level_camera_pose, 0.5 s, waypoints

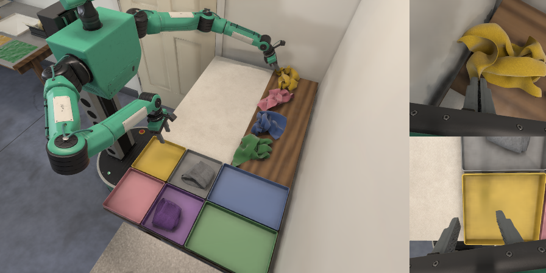R -184 880 692, 17 98 -5, -26 0 -97, 60. L 471 958 1304, 56 82 -6, -9 -1 -100, 2. Base. Camera 1013, 0 79 61, 100 0 0
R454720423517598495474500403060 L618740576556582494491499400002 B500500500

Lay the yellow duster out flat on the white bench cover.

L594698566563575481474498403001
